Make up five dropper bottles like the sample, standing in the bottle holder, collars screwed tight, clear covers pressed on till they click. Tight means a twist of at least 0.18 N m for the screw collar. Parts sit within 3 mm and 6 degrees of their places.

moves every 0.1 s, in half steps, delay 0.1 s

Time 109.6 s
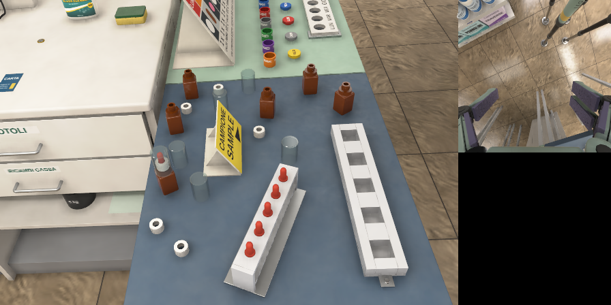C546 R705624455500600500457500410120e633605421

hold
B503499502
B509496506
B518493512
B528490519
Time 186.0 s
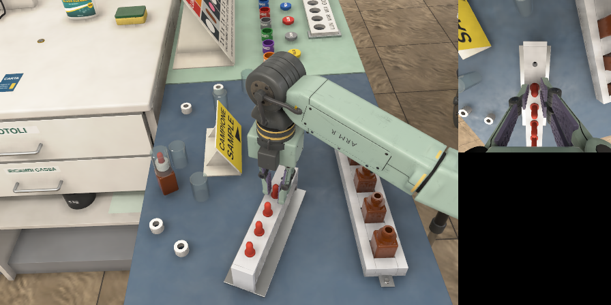C546 R510654376500600500592500460021e584614327

hold
hold
hold
R500498500500500500497
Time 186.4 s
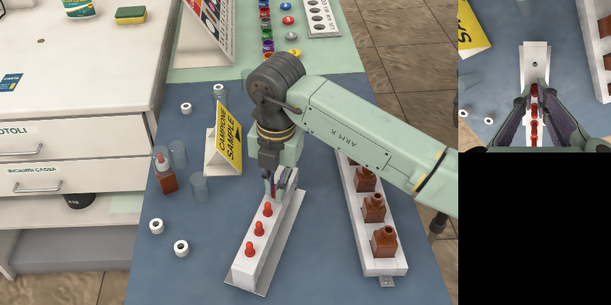C546 R510654376500600500592500460010e584614327

R500498500500500500497
R500500500500500500497
hold
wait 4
R500488500
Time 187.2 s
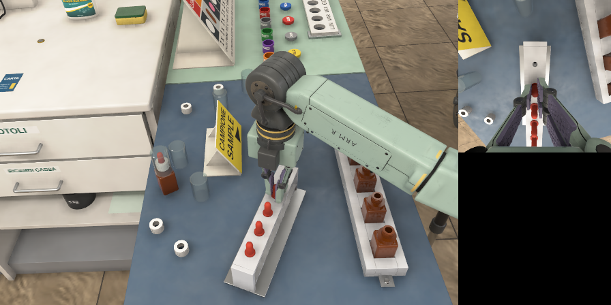C546 R510654376500600500592500460009e584614327

R499472498
R499456498
R499442498
R500432500
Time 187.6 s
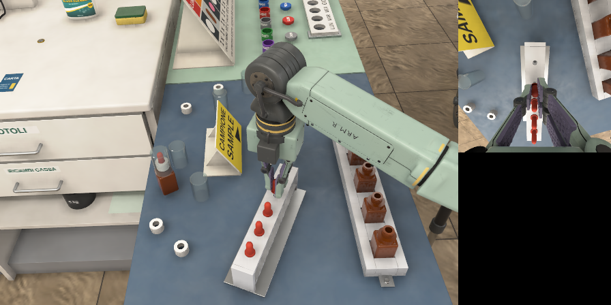C546 R510648376500600500592500460009e584611328

R503426505
R519436515
R536454523
R553476530
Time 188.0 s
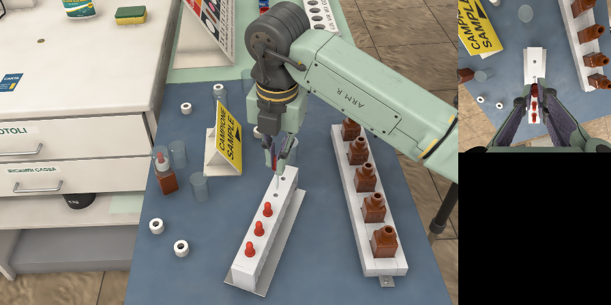C546 R512634377500600500592500460009e583604331

R561492537
R565500542
R568504543e530488494
R567502541
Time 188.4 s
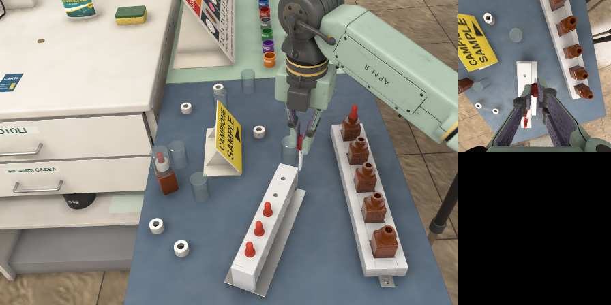C546 R524630385499600499592501460009e589601330

R567498541
R566496539
R567498541
R566500539
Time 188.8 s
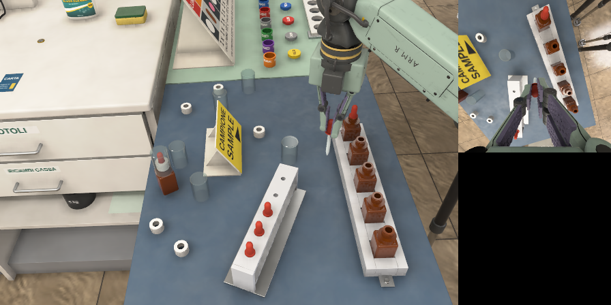C546 R539630394499600499592501460009e595599330

R566502539e510498497
R558502536e502500499
R548504534e489506501
R535510525e488512499
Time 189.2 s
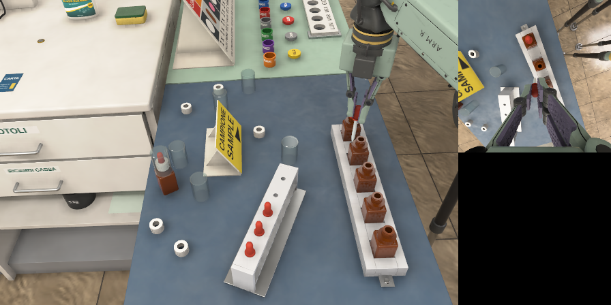C546 R553630402499600499592501460009e598597329

R517516512e494512496
R506512504
hold
hold
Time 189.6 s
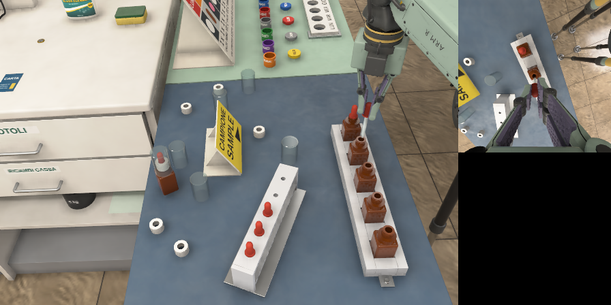C546 R558633406499600500592500460009e596599329

hold
R498504501
R498510501
R498516501
R498518501
